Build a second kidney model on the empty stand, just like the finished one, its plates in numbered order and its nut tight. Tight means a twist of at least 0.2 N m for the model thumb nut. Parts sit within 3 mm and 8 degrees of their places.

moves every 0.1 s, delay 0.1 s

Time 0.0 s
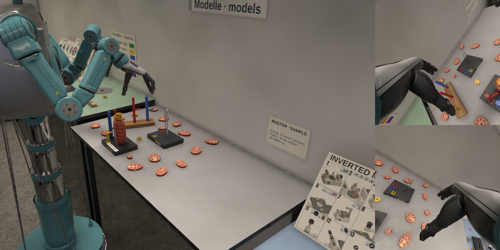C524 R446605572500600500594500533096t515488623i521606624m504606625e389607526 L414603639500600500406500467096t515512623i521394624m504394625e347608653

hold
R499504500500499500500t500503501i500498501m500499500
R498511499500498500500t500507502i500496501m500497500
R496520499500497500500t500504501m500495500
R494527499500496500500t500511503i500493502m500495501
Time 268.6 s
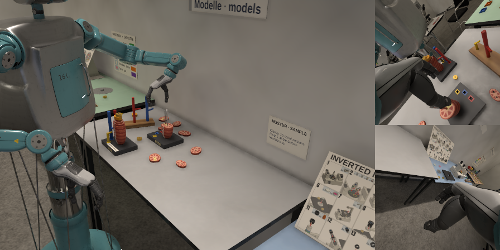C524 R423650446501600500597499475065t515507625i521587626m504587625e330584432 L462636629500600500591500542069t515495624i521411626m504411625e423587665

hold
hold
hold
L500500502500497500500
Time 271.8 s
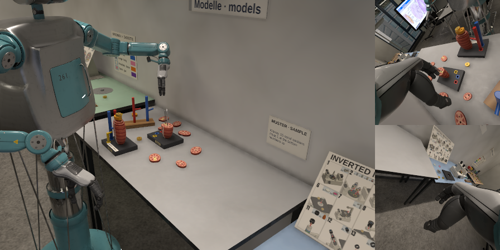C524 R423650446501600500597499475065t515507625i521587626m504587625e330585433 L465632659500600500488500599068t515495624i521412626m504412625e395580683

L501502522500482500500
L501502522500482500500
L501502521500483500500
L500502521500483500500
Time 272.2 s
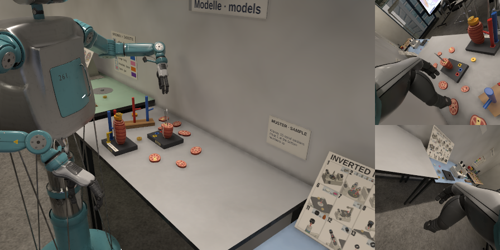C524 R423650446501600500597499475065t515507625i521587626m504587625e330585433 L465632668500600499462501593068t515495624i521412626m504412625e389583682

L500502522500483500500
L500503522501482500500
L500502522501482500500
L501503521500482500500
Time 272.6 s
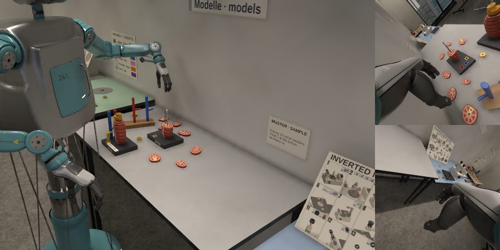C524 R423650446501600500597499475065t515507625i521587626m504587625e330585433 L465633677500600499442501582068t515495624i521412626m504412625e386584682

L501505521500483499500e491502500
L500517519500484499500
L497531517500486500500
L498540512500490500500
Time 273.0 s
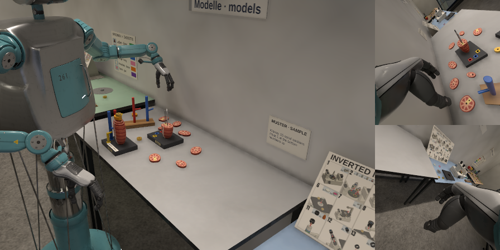C524 R423650446501600500597499475065t515507625i521587626m504587625e330585433 L465639686501600499422502563068t515495624i521412626m504412625e381588681

L498545506501494500500
L498547503501496500500
L498547502501497500500
L498545501500497500500
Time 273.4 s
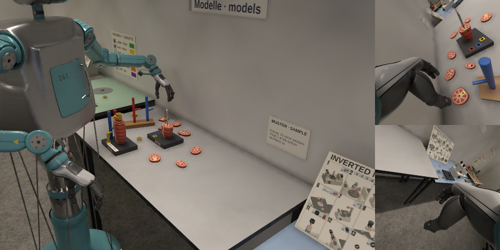C524 R423650446501600500597499475065t515507625i521587626m504587625e330585433 L464658689501600499417501555068t515495624i521412626m504412625e384595676

L498541501
L499534501
L500527500
L501518500
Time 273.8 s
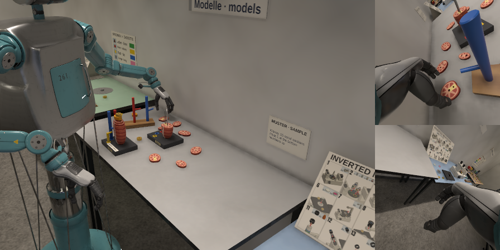C524 R423650446501600500597499475065t515507625i521587626m504587625e330585433 L464674690501600499415501553068t515495624i521412626m504412625e389601671

L500510500
L500503501
hold
L500500500
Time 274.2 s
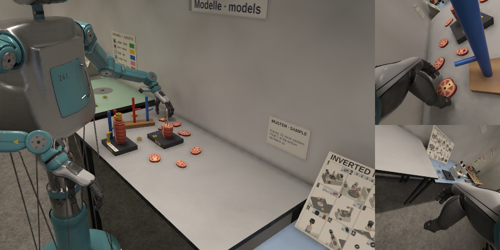C524 R423650446501600500597499475065t515507625i521587626m504587625e330585433 L464678690501600499415501553068t515495624i521412626m504412625e391602670

hold
Lt500498500m500502500
L501503500500501500500t500497500i500499500m500501500
L501506500500503500500t500493500i500502500m500502500
L502508500500503500500t500499500m500501500
L502509500
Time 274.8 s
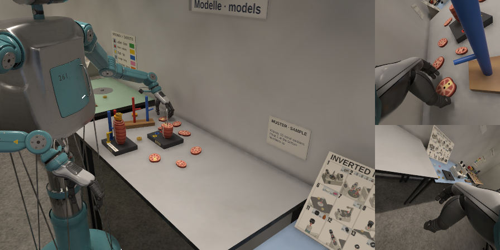C524 R423650446501600500597499475065t515507625i521587626m504587625e330585433 L464680690501600499417501556063t515491624i521413626m504414625e394602668

L501508500
L500508501
L500506501
L500504500
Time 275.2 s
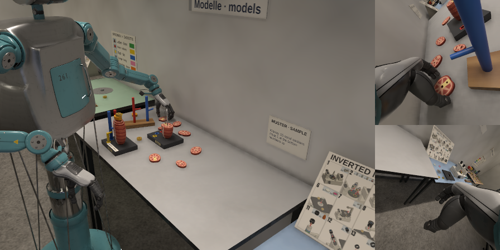C524 R423650446501600500597499475065t515507625i521587626m504587625e330585433 L465683690501600499417501556064t515492624i521414626m504414625e398603667

L500502500
L500501500
hold
hold
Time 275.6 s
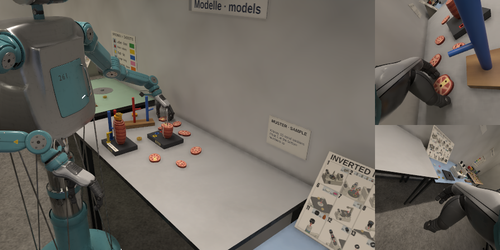C524 R423650446501600500597499475065t515507625i521587626m504587625e330585433 L465684690501600499417501556064t515493624i521414626m504414625e398603667

L500501499
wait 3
Lm500499500
hold
hold
L500501500
hold
hold
Lt500495500i500503499m500505500
hold
Lt500494500i500504500m500505500
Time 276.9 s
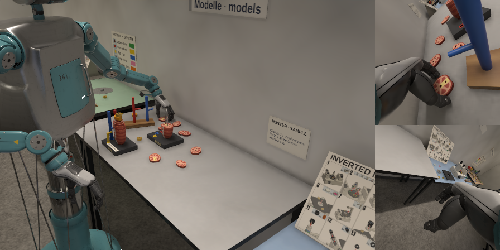C524 R423650446501600500597499475065t515507625i521587626m504587625e330585433 L465684690501600499417501556061t515492624i521416625m504415625e398603667

Lt500495500i500505500m500505500
Lt500495500i500505500m500505500
Lt500495500i500505500m500505500
Li500505500m500505500
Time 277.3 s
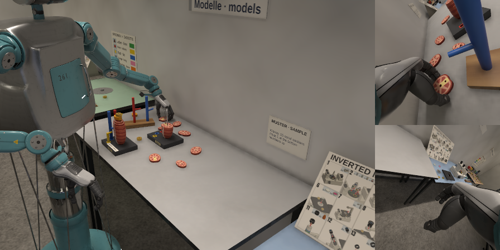C524 R423650446501600500597499475065t515507625i521587626m504587625e330585433 L465684690501600500417501556052t515488624i521421625m504422625e398603667

Lt501500500i500499500m500505500
Lt501497500i500501500m500501500
Lt501492500i500504500
Lt501486499i500508499m500502499
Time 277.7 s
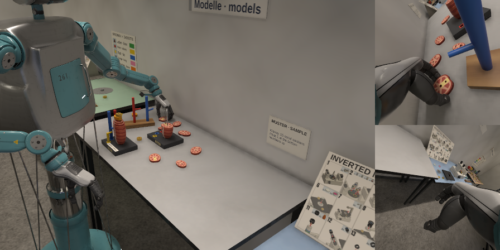C524 R423650446501600500597499475065t515507625i521587626m504587625e330585433 L465684690501600500417501556050t515488624i521422625m504424625e398603667

Lt501485499i500508499m500503499
Lt501485498i500509499m500505499
hold
L500502500500500499500m500505499
hold
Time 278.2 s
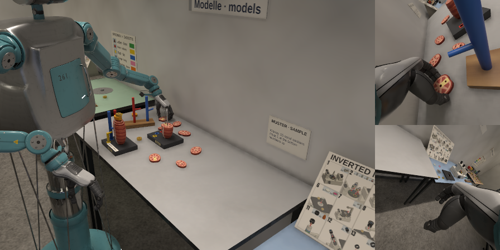C524 R423650446501600500597499475065t515507625i521587626m504587625e330585433 L465684690501600500417501556048t515487624i521423625m504424625e398603667

hold
L500501499
hold
L500500499
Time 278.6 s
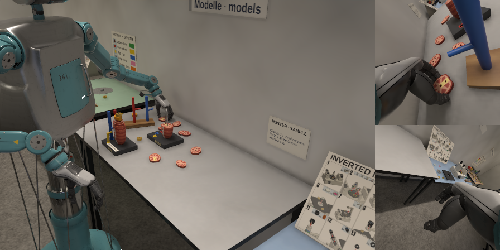C524 R423650446501600500597499475065t515507625i521587626m504587625e330585433 L464684690501600500417501556048t515487624i521423625m504424625e398603667

L500499500
L501498500
L500496500
L500495500
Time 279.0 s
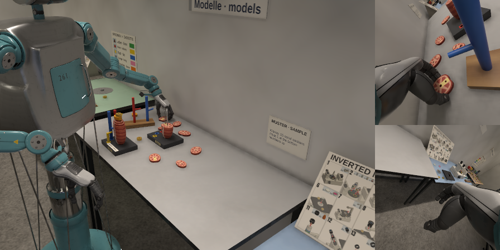C524 R423650446501600500597499475065t515507625i521587626m504587625e330585433 L465683689501600500417501556048t515487624i521423625m504424625e397603667

L500493500
L501493499
hold
hold
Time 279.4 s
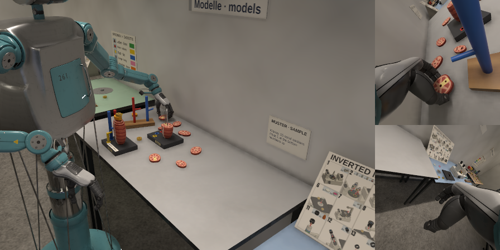C524 R423650446501600500597499475065t515507625i521587626m504587625e330585433 L465681689501600500417501556048t515487624i521423625m504424625e395603668

hold
L500493500
L500486500
L499478500500501500500
L500471499
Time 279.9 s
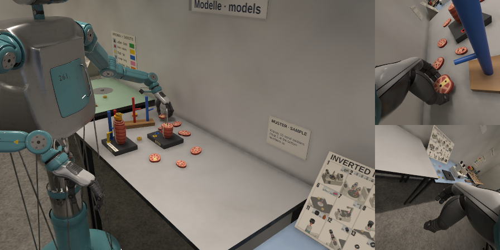C524 R423650446501600500597499475065t515507625i521587626m504587625e330585433 L465677689501600500417501556048t515487624i521423625m504424625e391601670

L501464499e484484516
L501460499500501500500e485481516
L501458498e488482515
L502458498499501500500e490484513
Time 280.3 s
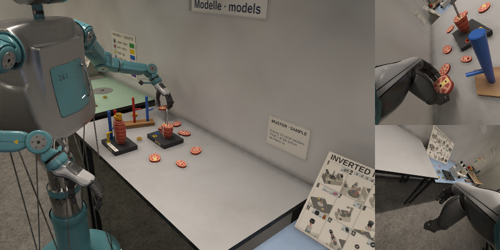C524 R423650446501600500597499475065t515507625i521587626m504587625e330585433 L465661689501600500418501557048t515487624i521423625m504424625e384594676

L502458499499502500500
L502458499
L502459496500504500500
L502462491500508501500
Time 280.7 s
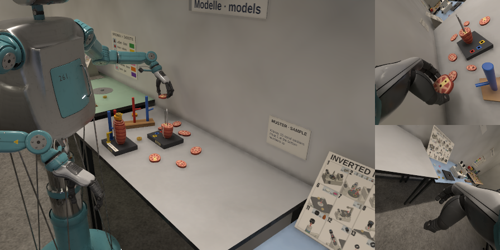C524 R423650446501600500597499475065t515507625i521587626m504587625e330585433 L466643688502600500419501559048t515487624i521423625m504424625e382588681

L500472486500512501500
L499484482500515500500
L499493480500516500500
L500496479499516500500
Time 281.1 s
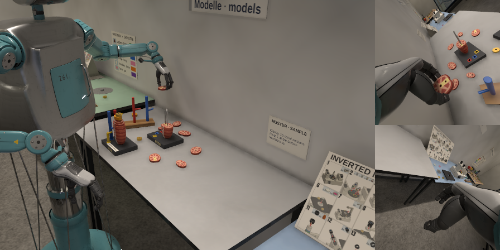C524 R423650446501600500597499475065t515507625i521587626m504587625e330585433 L466633682501600500432501573048t515487624i521423625m504424625e384584682

L499497479499516500500
L498497479500516500500
L498496479500516500500
L499496479500516500500
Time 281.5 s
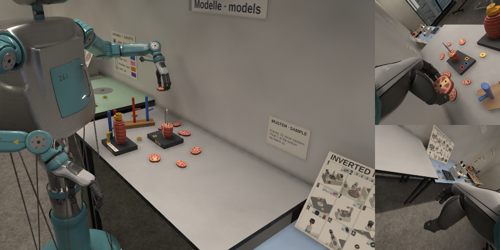C524 R423650446501600500597499475065t515507625i521587626m504587625e330585433 L465632673501600500451501587048t515487624i521423625m504424625e387583683

L500496479500516501500
L500496479500516501500e513490502
L501496478500516500500e513489502
L501496478500516500500
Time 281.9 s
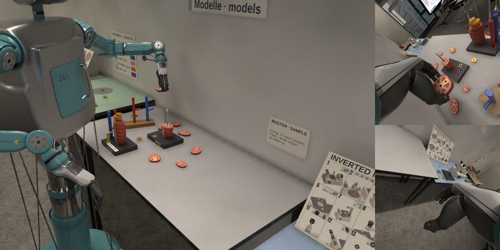C524 R423650446501600500597499475065t515507625i521587626m504587625e330585433 L465630664500600500473500596048t515487624i521423625m504424625e392579684

L500497479500516500500
L500498479500516500500
L500498479500516500500
L501498479499516500500
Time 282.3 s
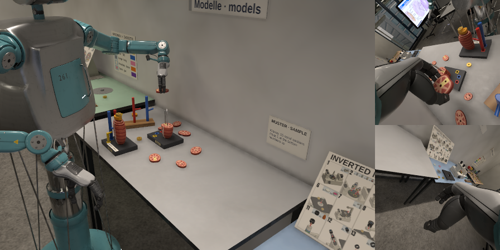C524 R423650446501600500597499475065t515507625i521587626m504587625e330585433 L465629654500600500496500600048t515487624i521423625m504424625e399577683

L501497480499516500500
L501497479500516500500
L501497478500516500500
L502497478500515500500
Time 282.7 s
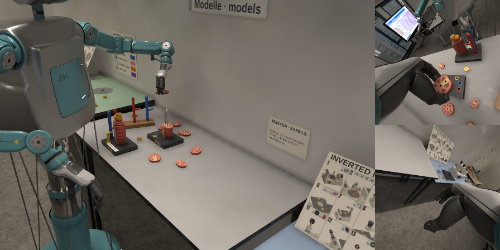C524 R423650446501600500597499475065t515507625i521587626m504587625e330585433 L465628645500600500520500598048t515487624i521423625m504424625e406578680

L504498479500515500500
L505499479500516500500
L506500478500516500500
L506501478500516500500t500486498
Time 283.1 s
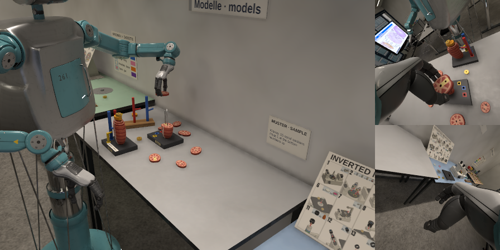C524 R423650446501600500597499475065t515507625i521587626m504587625e330585433 L467627638500600500540500592048t515486624i521423625m504424625e412582676

L506501478500516500500e522505483
L506500479500516500500e522500485
L506500478500516500500e522498484
L506500478500515500500e521498483
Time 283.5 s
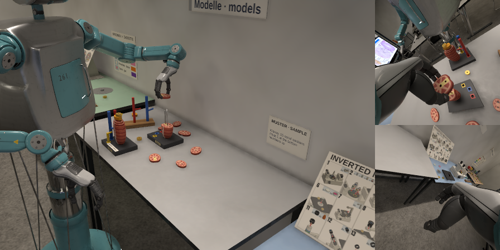C524 R423650446501600500597499475065t515507625i521587626m504587625e330585433 L470627627500600500563500578048t514486624i521423625m504424625e424584666

L506500479500515500500e520497483
L505500482500514500500e518496485
L504500486500511500500e514496488
L503500489500508500500e511497491
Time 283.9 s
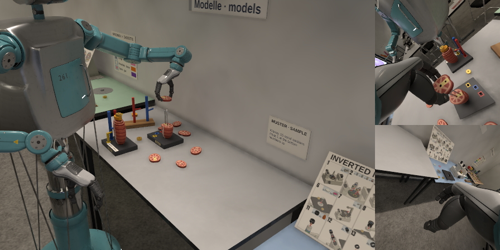C524 R423650446501600500597499475065t515507625i521587626m504587625e330585433 L472627619500600500578500563048t514486624i521423625m504424625e431583660

L502500493500505500500e507497494
L501500496500503500500e504496497
Le502497500
hold
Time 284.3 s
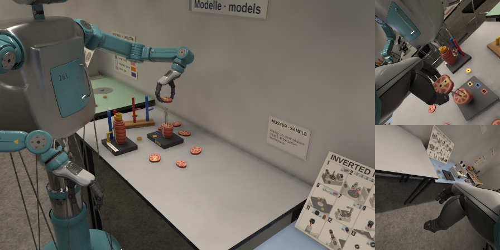C524 R423650446501600500597499475065t515507625i521587626m504587625e330585433 L473627616500600500582500557048t514486624i521423625m504424625e433582658

L500500500
hold
L500501500
L500504501
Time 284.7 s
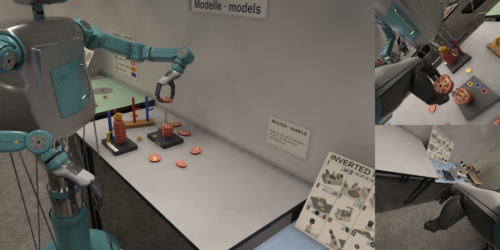C524 R423650446501600500597499475065t515507625i521587626m504587625e330585433 L473627616500600500582500557048t514486624i521423625m504424625e433582659

L501507501e501498500
L501511501500499501500e501496500
L502514501e501499499
L502515501
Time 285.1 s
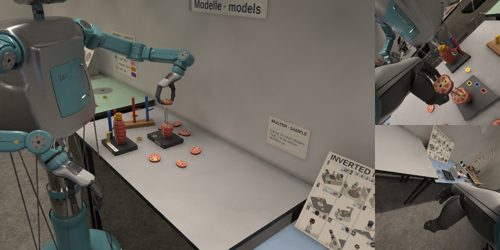C524 R423650446501600500597499475065t515507625i521587626m504587625e330585433 L473632617499600500582501558048t514486624i521423625m504424625e434581658

L501513500
L500510500500499500500
L500507500
L500504500
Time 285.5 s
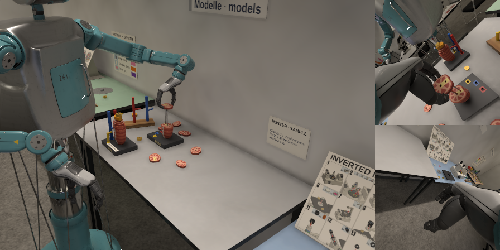C524 R423650446501600500597499475065t515507625i521587626m504587625e330585433 L473636617499600500581501559048t514486624i521423625m504424625e434583657

hold
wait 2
L500500500500501500500
L500501500
Lt502486498i499509498
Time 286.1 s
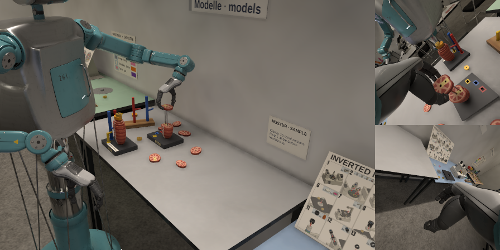C524 R423650446501600500597499475065t515507625i521587626m504587625e330585433 L473637617499600500582501558048t514486624i521423625m504424625e434583657

L500501501
L500501501
L500502500
hold
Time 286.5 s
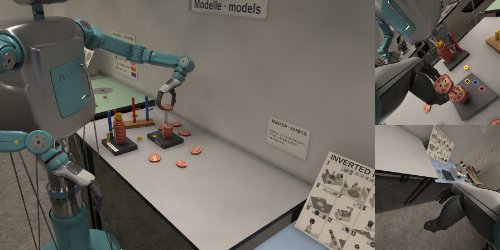C524 R423650446501600500597499475065t515507625i521587626m504587625e330585433 L473637617499600500582501558048t515486624i521423625m504424625e434583657

L499502500
L500502500
L500502500
hold
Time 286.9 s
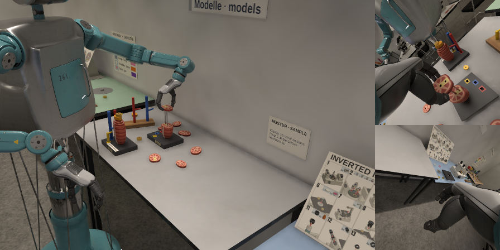C524 R423650446501600500597499475065t515507625i521587626m504587625e330585433 L473638617499600500582501558048t515486624i521423625m504424625e434583657

hold
Lt500486499m501505499
hold
hold
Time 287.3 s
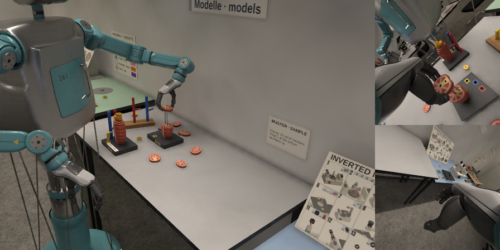C524 R423650446501600500597499475065t515507625i521587626m504587625e330585433 L473639617499600500582501558048t515487624i521423625m505424625e434583657

L500503500499501500500
L500505500499502500500
L500506500
L501505500
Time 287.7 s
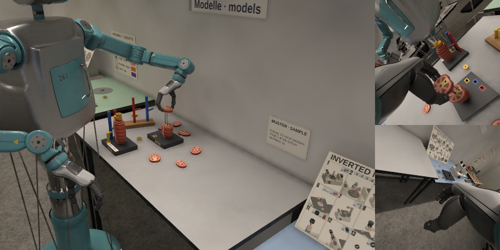C524 R423650446501600500597499475065t515507625i521587626m504587625e330585433 L473640617499600499583501556048t515487624i521423625m505424625e434584656

L501504500
L500503500
L500503501
L500504501
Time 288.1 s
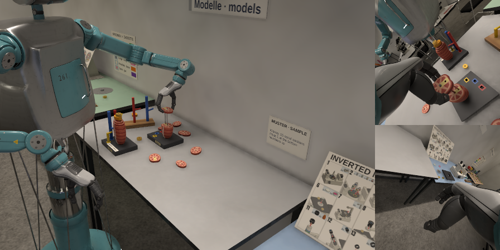C524 R423650446501600500597499475065t515507625i521587626m504587625e330585433 L473642617499600500583501556048t515487625i521423625m505424625e434585656

L500503500
L500502500
L500502500
hold
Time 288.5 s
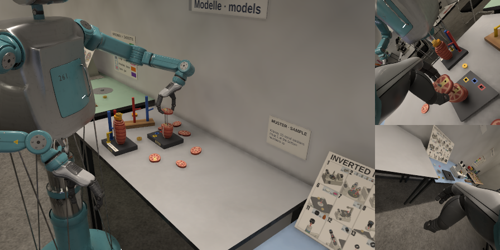C524 R423650446501600500597499475065t515507625i521587626m504587625e330585433 L473643617499600500583501556048t515487625i521423625m505424625e434585656

hold
hold
L500501500499500499500
L500503500
L500503500499499499500
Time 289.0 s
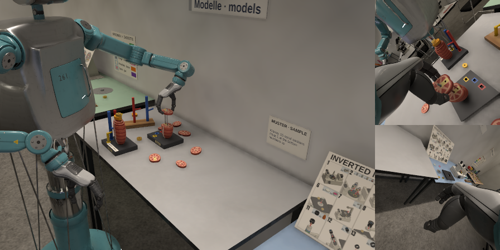C524 R423650446501600500597499475065t515507625i521587626m504587625e330585433 L473643616500600499583501556048t515487625i521423625m505424625e433585656

L500503500499499499500
L500502500499499499500
hold
hold
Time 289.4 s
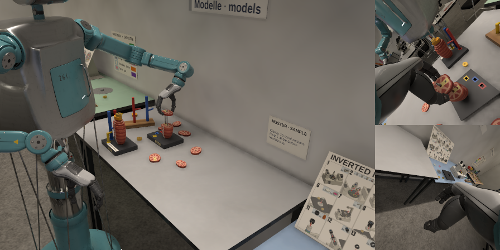C524 R423650446501600500597499475065t515507625i521587626m504587625e330585433 L473644616501600498582501558048t515487625i521423625m505424625e433586657

L499502500
L499505500
L500510500
L501514500
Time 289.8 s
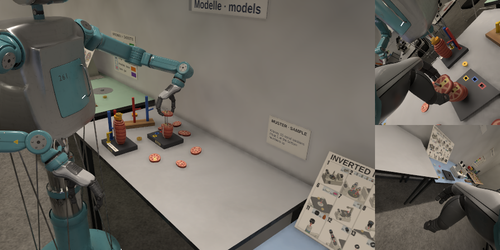C524 R423650446501600500597499475065t515507625i521587626m504587625e330585433 L473646616501600497582501558048t515487625i521423625m505424625e433586656

L500517500
L500518500
L500518500
L500516500
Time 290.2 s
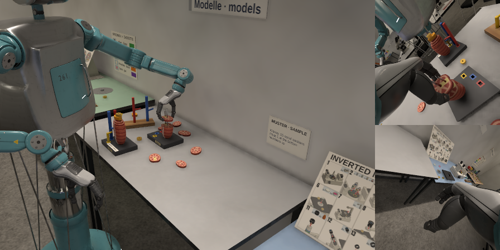C524 R423650446501600500597499475065t515507625i521587626m504587625e330585433 L473654617501600497582501557048t515487625i521423625m505424625e433589653

L500512500
L500507500
hold
hold
